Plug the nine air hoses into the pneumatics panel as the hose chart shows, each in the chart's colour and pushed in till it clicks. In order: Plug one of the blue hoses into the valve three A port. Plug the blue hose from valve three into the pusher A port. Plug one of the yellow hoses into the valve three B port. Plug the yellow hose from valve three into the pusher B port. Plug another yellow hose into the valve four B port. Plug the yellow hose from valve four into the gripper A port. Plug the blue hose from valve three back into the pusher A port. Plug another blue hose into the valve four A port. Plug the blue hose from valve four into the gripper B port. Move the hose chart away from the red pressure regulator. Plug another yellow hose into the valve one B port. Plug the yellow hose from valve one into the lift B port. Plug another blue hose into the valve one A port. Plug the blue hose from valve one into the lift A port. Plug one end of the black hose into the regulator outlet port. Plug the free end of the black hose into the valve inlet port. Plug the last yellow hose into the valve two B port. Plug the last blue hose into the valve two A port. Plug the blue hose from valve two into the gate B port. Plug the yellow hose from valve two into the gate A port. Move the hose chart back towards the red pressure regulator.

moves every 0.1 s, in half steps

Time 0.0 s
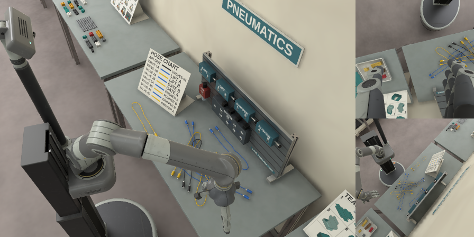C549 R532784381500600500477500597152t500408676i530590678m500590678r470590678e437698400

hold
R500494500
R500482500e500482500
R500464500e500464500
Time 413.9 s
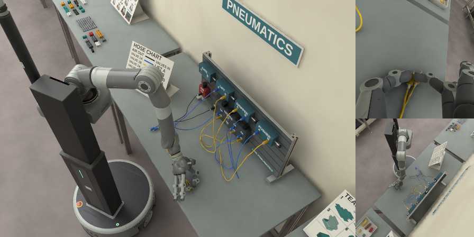C549 R510872447541567438436472428000t500484658i530613667m500502654r470608670e463730503

R498476500t500524483i500494504m500472481
R500470502t500521487i500493504m500476484r500501499
R500480502i500492505
R500492500m500475483
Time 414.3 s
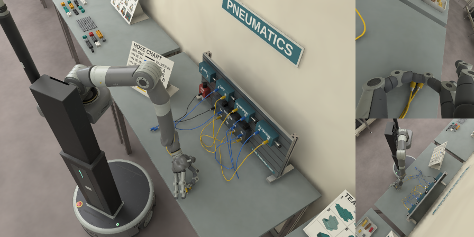C549 R510867447541566438436472428000t500486658i530604672m500503655r470604673e462725504

R500498498t500521486i500494503m500474482
Rt500521485i500497501
Rt500522485i500498501m500474481r500505497
Rt500519486i500494503m500477483r500502499
Rt500516488i500491504m500481487r500501500
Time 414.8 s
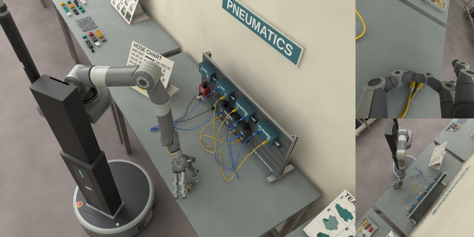C549 R510867447541566437436472428000t500486658i530599675m500503656r470605672e462725504

R494496508501500498500t500512490i500497501m500486490r500501499
R484492518505502495500t500500496i500515492m500503498r500510493
R472486529508504492500t500489500i500523487m500519503r500519486
R462480540512506491500t500486501i500518489m500523505
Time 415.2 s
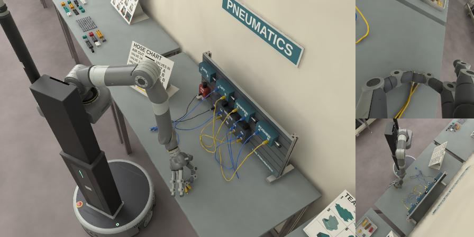C549 R506865451542567439434477429000t500484657i530607671m500506655r470613667e460722503

R464482537512506491500t500489501i500513490m500519505r500512490
R476488528508504492500t500494500i500511491m500509502
R487494515505502495500t500499500i500510492m500502501
R493498506m500499501
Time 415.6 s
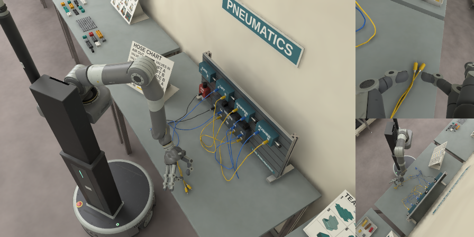C549 R501862457544569442430486430028t500474658i530622659m500525660r470623659e457717501

Rt500501500
R499500502
Rt500501500m500499500
R500500500
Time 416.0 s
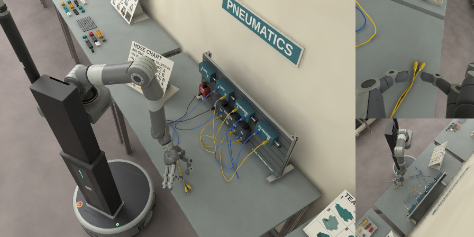C549 R500862458545569443430486429026t500474658i530625657m500523660r470623659e457717501

Rt500501500m500499499
Rt500501500m500499500
hold
R506502492
R516508482
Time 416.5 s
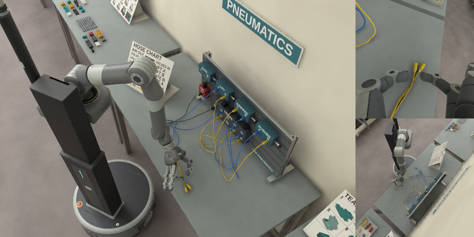C549 R501862456545569442430486430024t500475658i530625657m500522660r470623659e457717501

R527514467502498501500
R539518456505496503500
R544520451e497524470
R542522451502498501500
